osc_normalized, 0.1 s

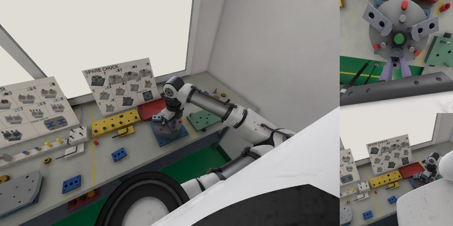R 550 -199 976, 0 1 -100, 38 -93 0, 21. Base. Head -26 49. Camera 240 -34 1453, 60 -29 -75, -44 -90 0

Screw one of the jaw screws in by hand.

[0.000, 0.000, 0.000, 0.000, 0.000, 0.000, 1.00, 0.000, 0.000, 0.000, 0.000, 0.000]
